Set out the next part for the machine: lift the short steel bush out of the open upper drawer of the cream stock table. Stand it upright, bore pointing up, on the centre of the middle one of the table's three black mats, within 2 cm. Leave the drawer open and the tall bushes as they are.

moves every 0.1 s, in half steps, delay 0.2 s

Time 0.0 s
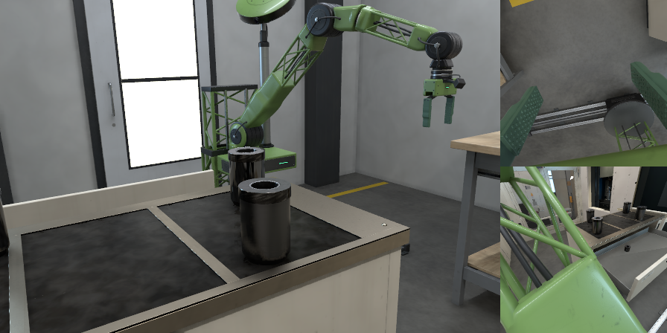C514 R655552576500600500414500449104e578458656

hold
R489500500500498500500
R470502499500496500500
R442500500500492500500
R418500502500486500500
R401500505500482500500
R391504506500480500500
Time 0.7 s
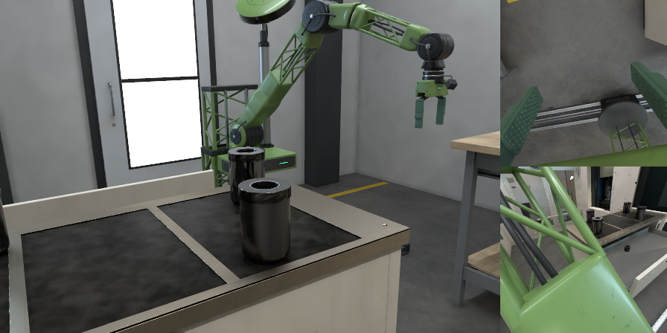C514 R646553575500600500417500445104e574455657

R390508508500476500500
R390506505501474501500
R393506502501474501500
R394506501500474500500
R393502502500476500500
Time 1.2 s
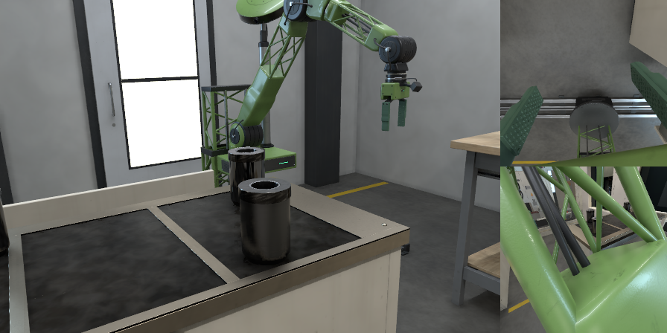C514 R616554577500600500431500428104e556443661

R394500504500476503500
R394502504500476503500
R395502505500478500500
R400504503500482500500
R408504503501486501500
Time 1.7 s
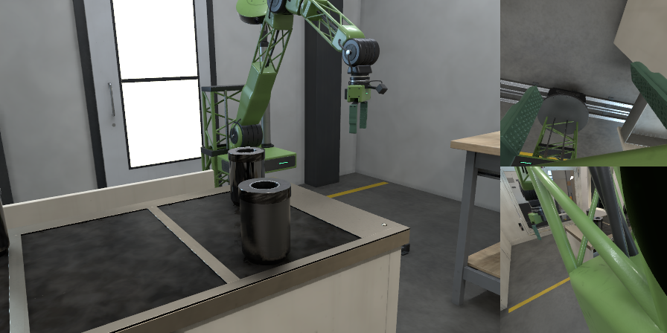C514 R590555578500600500448500414104e540435665

R426506502501492501500
R449506501
R475502503
R490502502
hold
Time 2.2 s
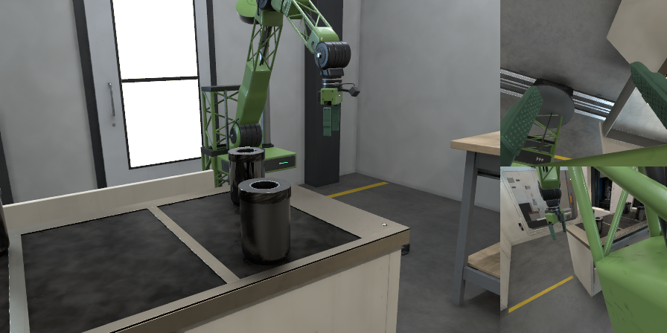C514 R567556579501600500458500409104e528430667

hold
hold
B500499497
B500495488
B500489475
B500484462
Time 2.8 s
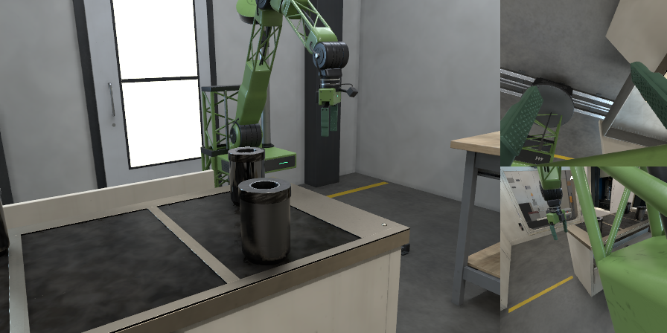C514 R565557578500600500457500410104e527430667

B501479452
B502475443
B503472436
B505470430
B507468426
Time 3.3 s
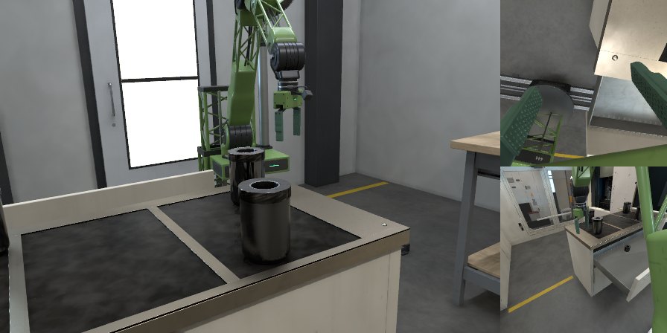C514 R524557562500600500442500418104e505430657

B509467424
R500498500 B511468425
B512471428
B512474433
B512477439
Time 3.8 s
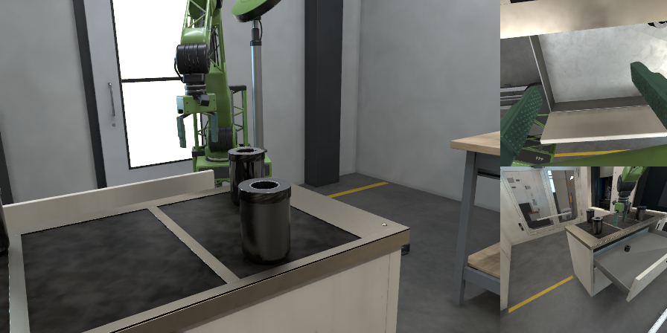C514 R453557547501600500422501438104e462430644

B512481448
B510485458
B507489469
B505494481
hold
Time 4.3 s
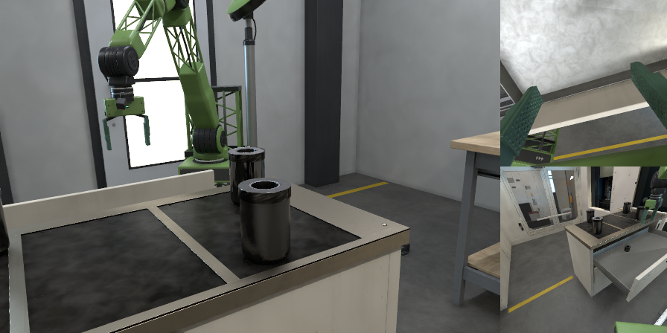C514 R404557546501600500411501455104e430430640

hold
hold
hold
hold
R500502500500500500486
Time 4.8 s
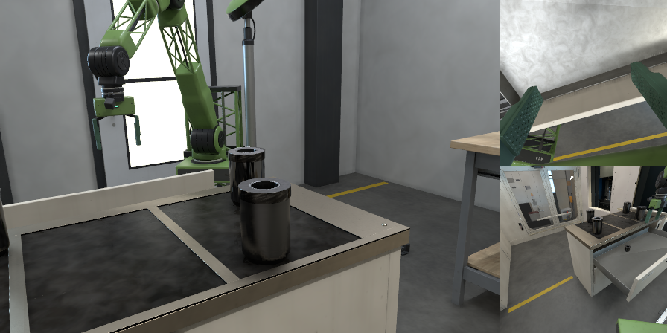C514 R399556546500600500410500457104e425430640

R500516492499500499500
R501534484496498499500
R499556475491496495500
R499572469489494492500
R496588463484494490500
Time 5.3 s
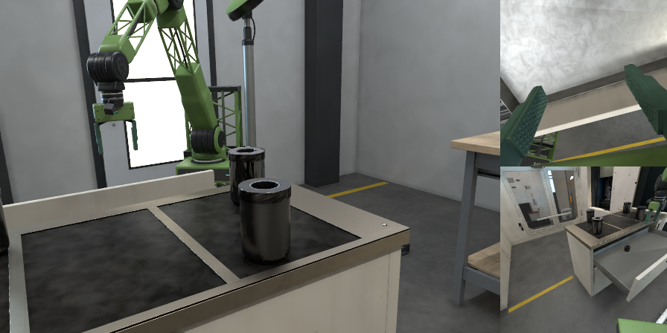C514 R399560545501600499410500456090e424432637

R498592459481492490500
R498590456480492489500
R502592455479492488500
R505588457479492488500
R509584462480492489500
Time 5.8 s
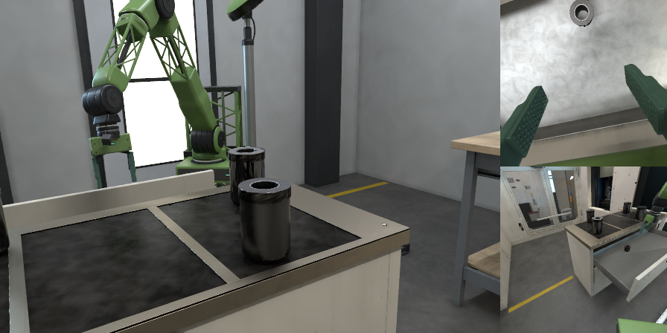C514 R399583534510598485413502450090e417441624

R513580463480492489500
R518578464481492490500
R519580463484492490500
R520584461484494490500
R519584463487496493500
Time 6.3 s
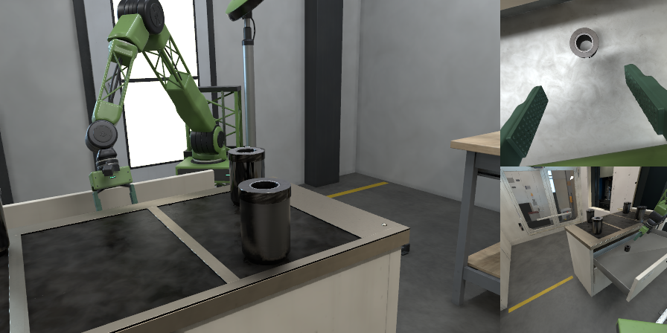C514 R402609522523592468418501443090e410455608

R521576467493498496500
R519560474
R514540483
R508520491
R501508496
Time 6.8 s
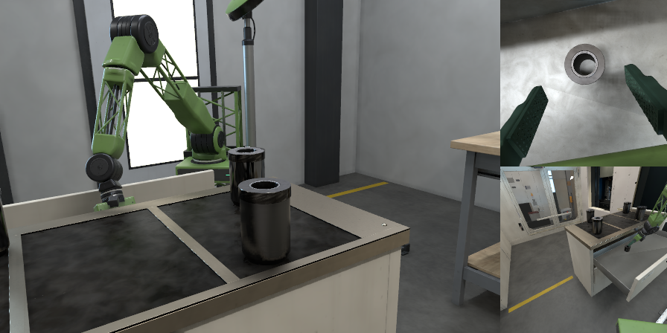C514 R407628514528588463420500441090e407471593

hold
hold
R501502499
R506514494
R508532489
R515550481
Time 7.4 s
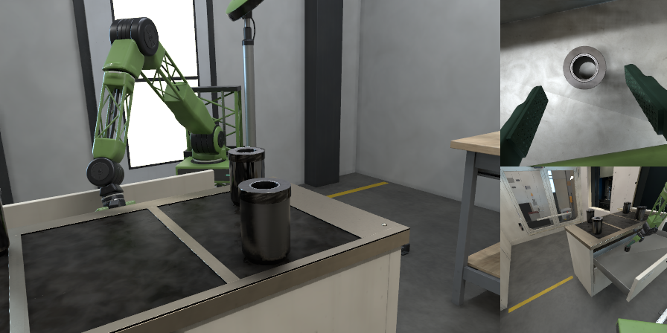C514 R408631513528588462419500441090e407473591

R519560477
R519560477
R514552480
R510540484
R507530490
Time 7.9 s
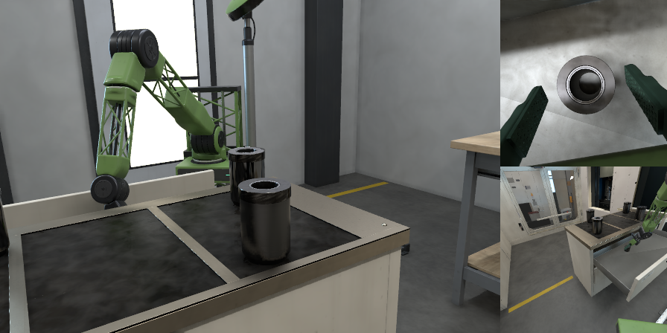C514 R411642509528588463420500441090e408484582

R504516496
R500504497
hold
hold
R500500500500500500460
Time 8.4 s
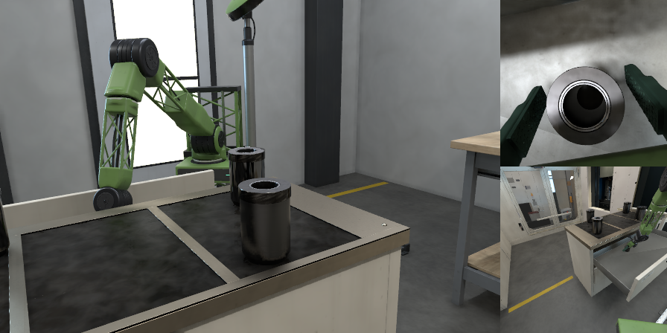C514 R414651505528588462420500441090e409490578

R500500500500500500460
R500500500500500500460
R500500500500500500460
hold
hold
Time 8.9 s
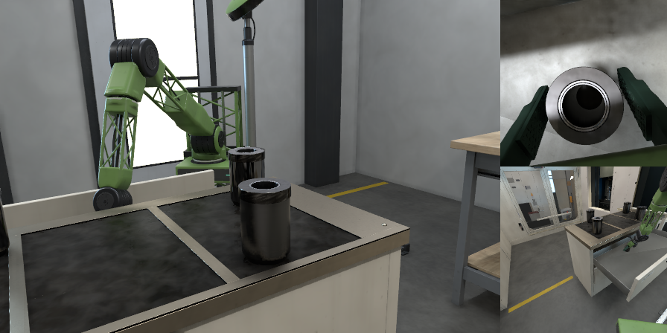C514 R413651505528588462420500441067e409490578

hold
hold
R494486506
R490468513
R482438522
R477418527
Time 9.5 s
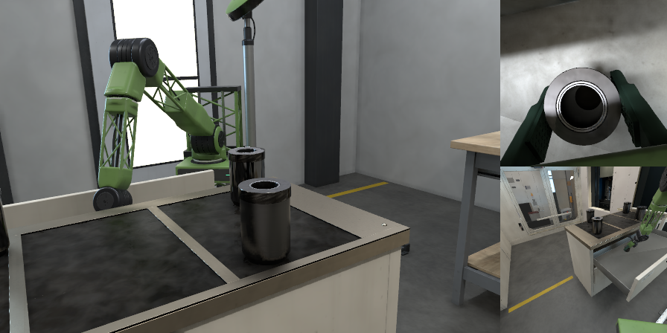C514 R413650506528588463420500441058e409490578

R474400530
R477394533
R475392537
R472394537
R472394535
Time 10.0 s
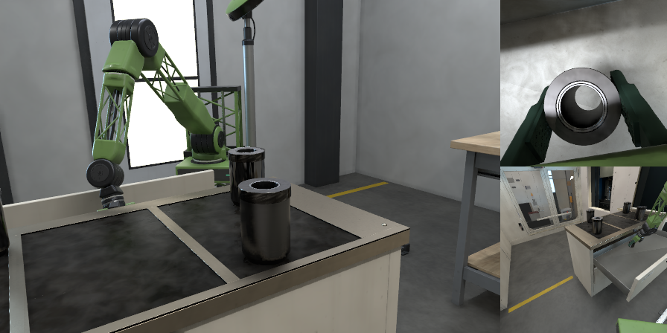C514 R408631512528588462419500441058e407472592

R471394530
R475390523
R482388513
R496388493
R509392473
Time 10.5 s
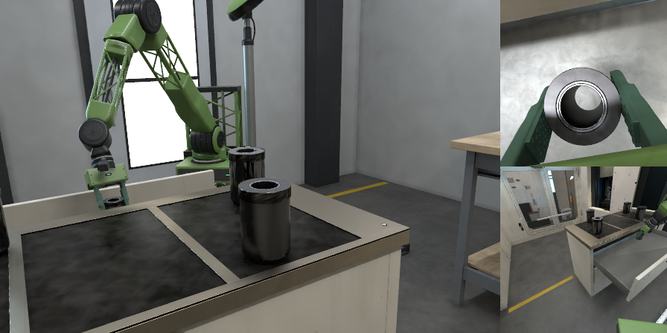C514 R400600522528588462419500441058e407453612

R524406451
R531424436
R534446433
R529460441
R522474457
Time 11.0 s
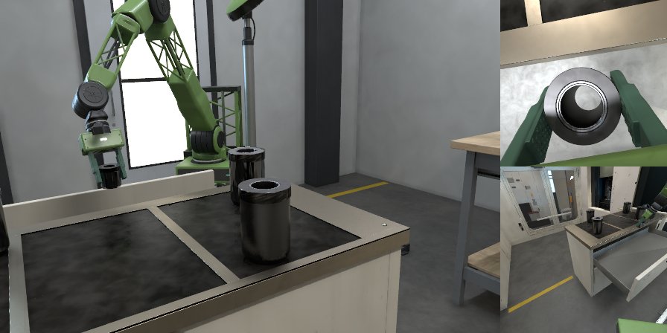C514 R404575513528589463420500441058e414444620

R515484473
R508490489
R503492497
hold
hold
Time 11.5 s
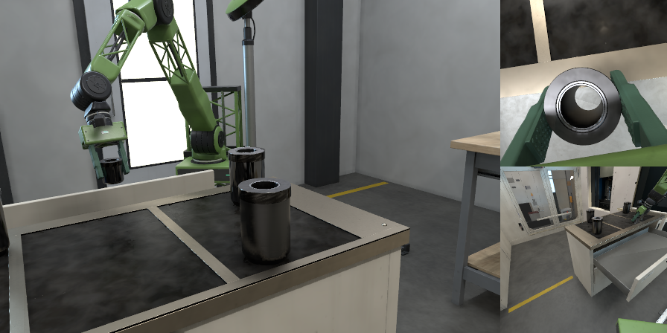C514 R409569502528588463420500441058e418446616

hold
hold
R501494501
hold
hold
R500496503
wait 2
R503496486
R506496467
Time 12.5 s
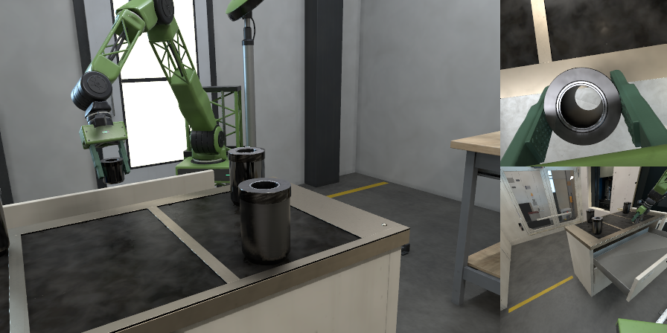C514 R409569502528588462420500441058e418446617

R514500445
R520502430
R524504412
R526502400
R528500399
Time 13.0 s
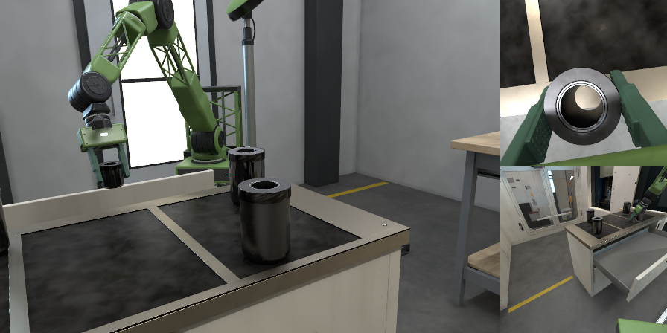C514 R412570491528588463420500441058e419452609

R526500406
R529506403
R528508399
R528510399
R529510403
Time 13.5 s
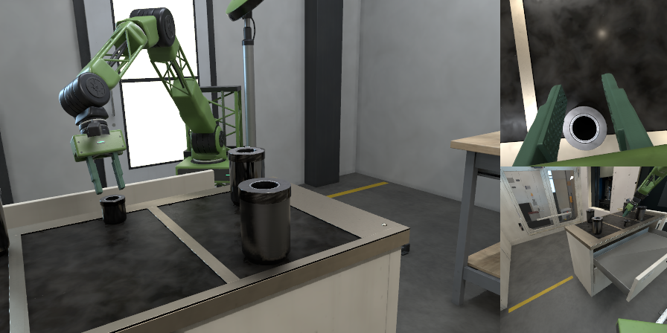C514 R419570467528589463420501441041e422468591

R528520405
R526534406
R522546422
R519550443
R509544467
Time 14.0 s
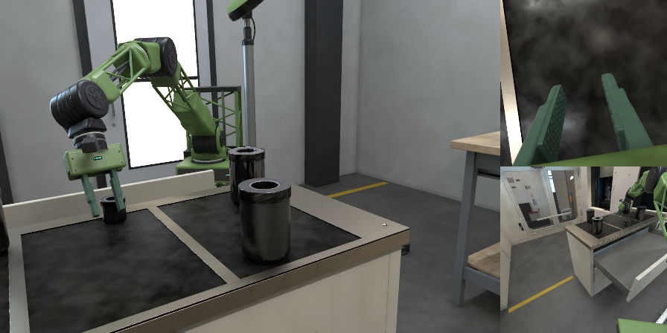C514 R426574440528589463420501441041e426493572

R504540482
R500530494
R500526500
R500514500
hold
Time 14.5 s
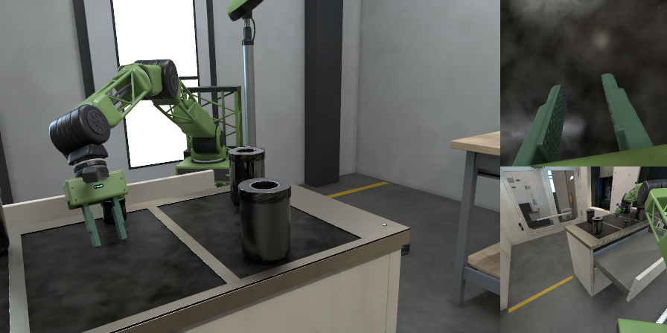C514 R430586428528588463420500441041e427507565

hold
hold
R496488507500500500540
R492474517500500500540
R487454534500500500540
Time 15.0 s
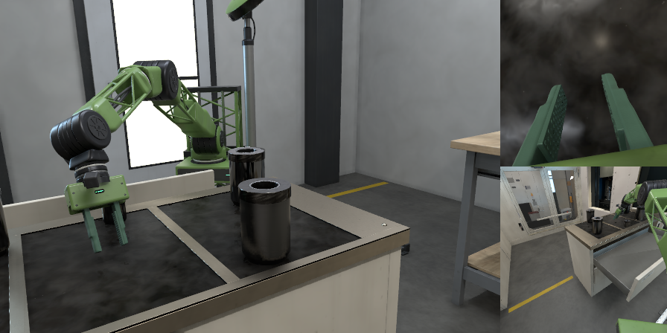C514 R430588428528588462420500441041e427508564

R481444548500500500534
R476440566
R473446574
R472458581
R471466585
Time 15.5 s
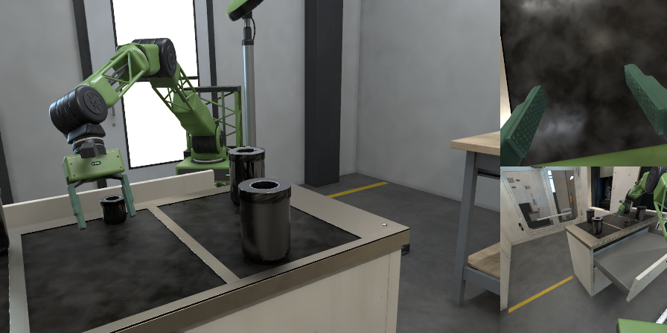C514 R425575441528588462419500441091e425491574

R469476590
R468486594
R474496597
R478500595
R479500585
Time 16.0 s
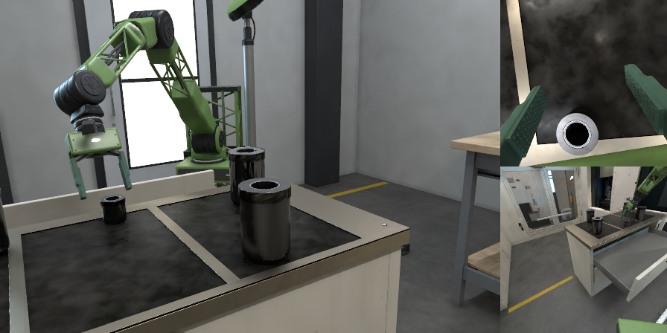C514 R417568466528588462419500441091e421468592

R479500571
R483500550
R488500533
R495500517
hold
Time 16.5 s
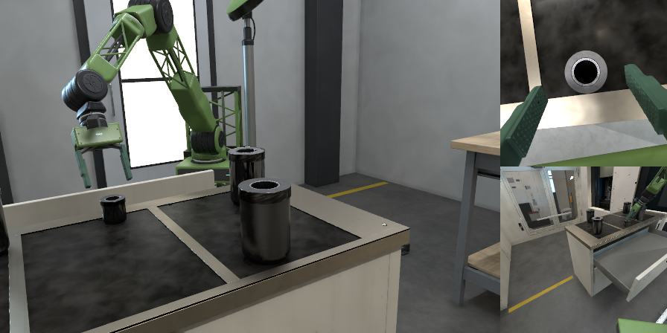C514 R411568485528588462419500441091e419455606

hold
hold
hold
R504514493
R508530486
R512552476
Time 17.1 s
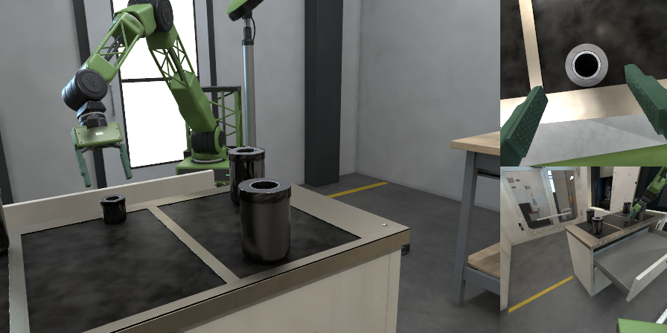C514 R411568486528588462419500441091e418454607

R515564473
R515564473
R514554477
R511538483
R508528489
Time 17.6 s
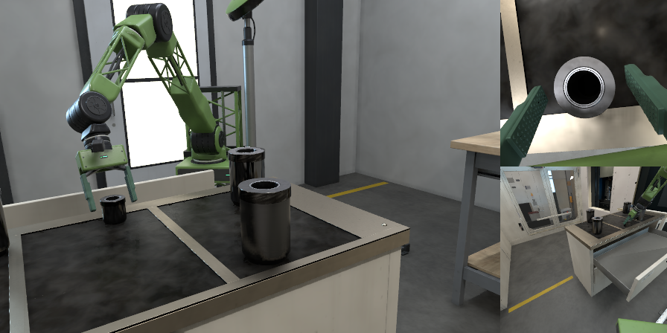C514 R414582480528588463420500441091e419462598

R506512494
hold
hold
hold
R500500500500500500460
R500500500500500500460
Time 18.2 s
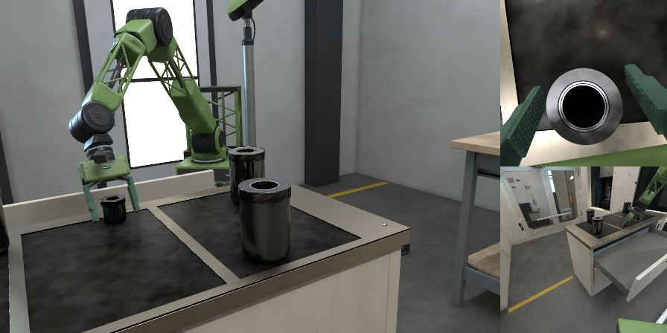C514 R416588478528588462419500441091e419466594

R500500500500500500460
R500500500500500500466
hold
hold
hold
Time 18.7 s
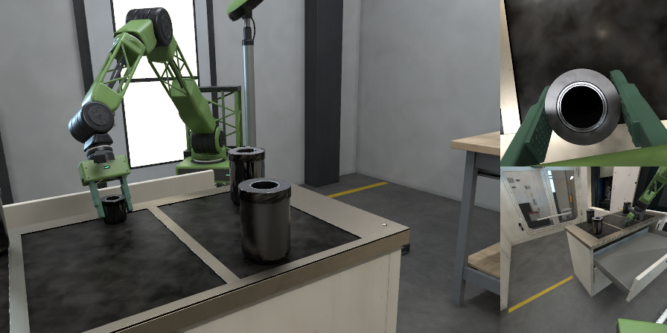C514 R416588477528588462419500441058e419466594

hold
R500488500
R500472497
R504452482
R511444463
R513458452
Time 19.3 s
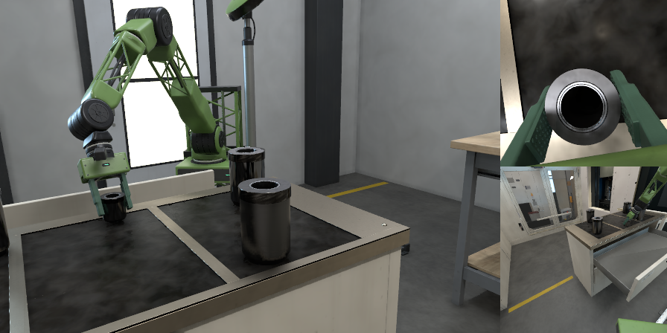C514 R416586477528588462419500441058e419465595

R512480447
R509492456
R508496469
R504492487
hold
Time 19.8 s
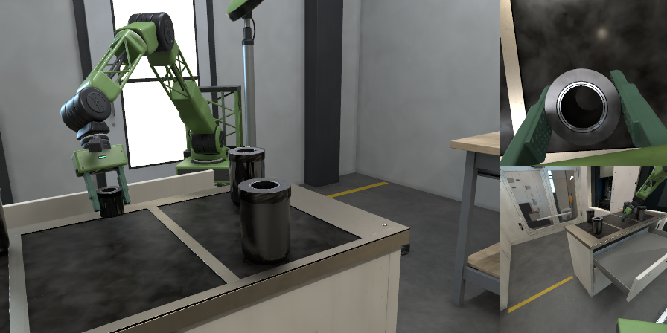C514 R419578464528588463420500441058e422470590

hold
hold
R502494483
R506494462
R514496439
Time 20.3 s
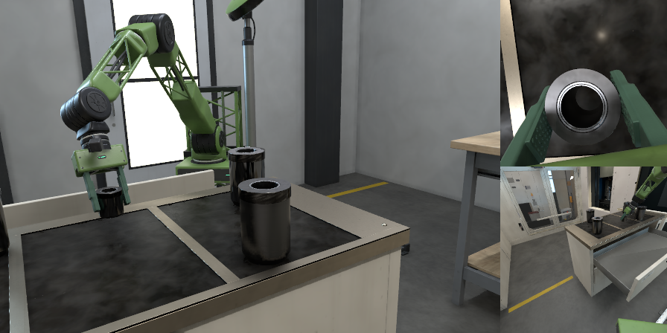C514 R420578463528588462419500441058e422471589

R520496422
R525498408
R526502403
R525512413
R523526427
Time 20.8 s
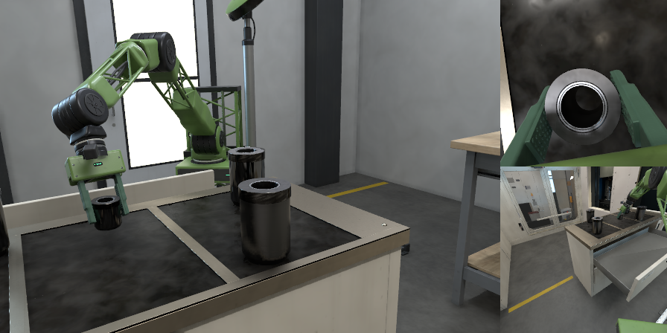C514 R424578445528589463420501441058e424486577

R512532453
R505530474
R501522490
R501520499
hold
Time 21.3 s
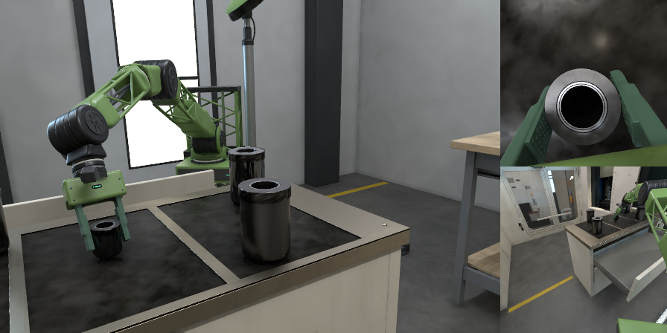C514 R429586428528588462420500441058e426507565

R500504500
hold
hold
R500508500500500500522
hold
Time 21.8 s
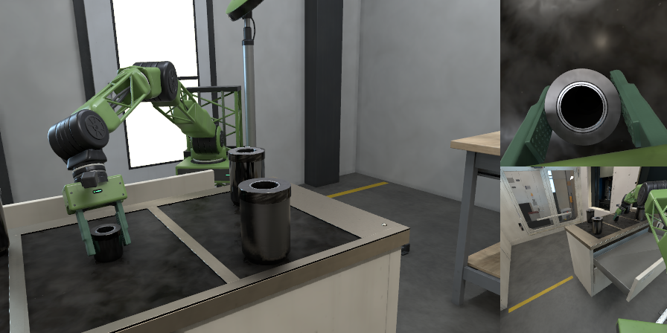C514 R429588428528588462420500441058e426509564

hold
hold
R500498500
hold
R497492503500500500524
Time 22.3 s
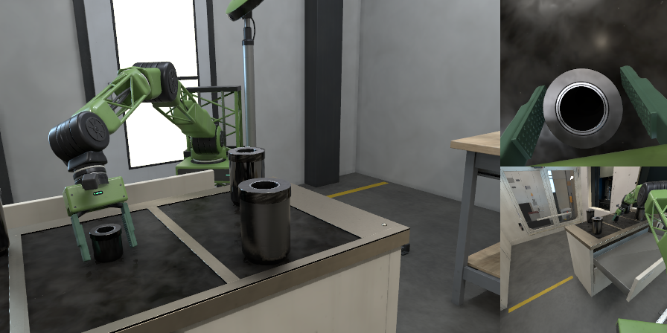C514 R429589428528588462420500441081e426509564

R493476510
R485454519
R477436530
R470420537
R467406540
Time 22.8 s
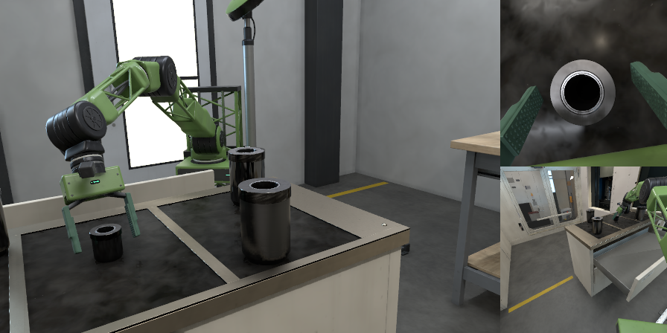C514 R427582431528588462419500441104e426505566

R470410537
R474418536
R478436532
R485454522
R492476509
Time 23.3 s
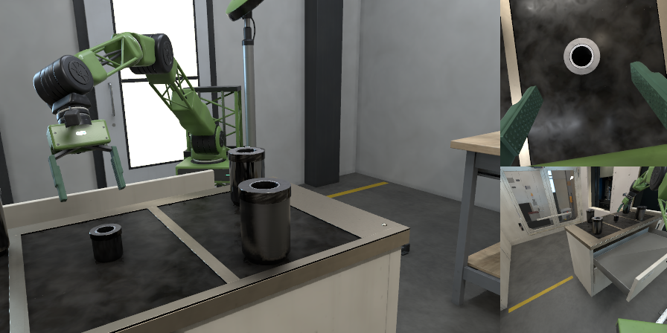C514 R419558441528588462419500441104e422487577

R497490503
hold
hold
hold
hold
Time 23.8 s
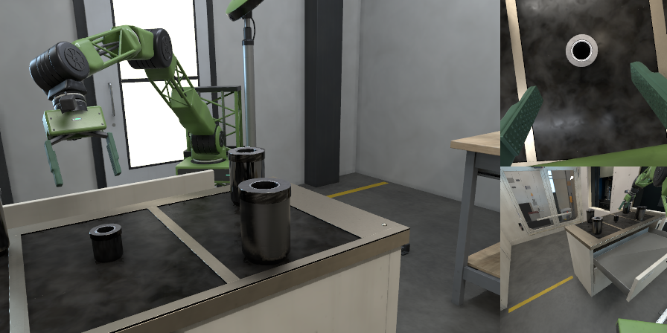C514 R417553443528588462419500441104e421483580

hold
hold
hold
hold
hold
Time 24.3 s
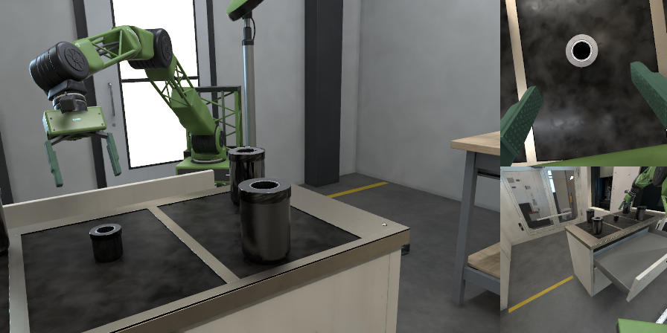C514 R417554443528588462420500441104e421483580

hold
hold
hold
hold
hold
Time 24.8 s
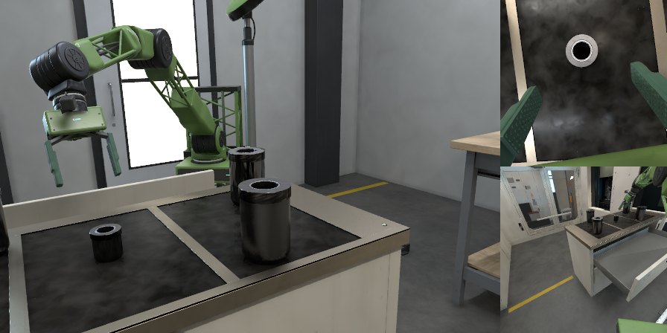C514 R417554443528588462420500441104e421483580

done
